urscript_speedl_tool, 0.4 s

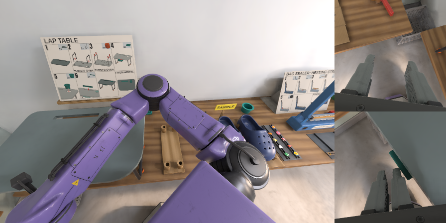R -337 459 57, -54 82 19, 33 0 94, 11. L -543 277 -195, -52 82 22, 37 -1 93, 50. Base. Head -43 47. Camera 678, 0 73 68, 100 0 0

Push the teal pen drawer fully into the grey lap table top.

speedl(in_tool([-0.005, -0.021, -0.028, 0.00, 0.00, 0.00]), a=5) # right
rq_move(225) # right
speedl(in_tool([0.000, 0.000, 0.000, 0.00, 0.00, 0.00]), a=5) # left
rq_move(120) # left
set_base([0.000, 0.000, 0.000])
set_head([0.00, 0.00])
